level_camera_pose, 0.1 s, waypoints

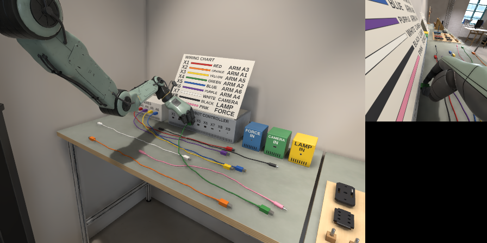R 55 431 1136, 38 87 31, 67 -2 -74, 0, tips 16 45 147, 21 74 151, 8 54 76, -14 52 67. Base. Camera 493, 2 36 93, 100 -4 0
R514608534538587531567498426000t500500500i500500500m500500500r500500500 B500500500

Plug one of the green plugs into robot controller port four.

R514608535536587533568499427000t506523491i505470488m500499500 B499500500
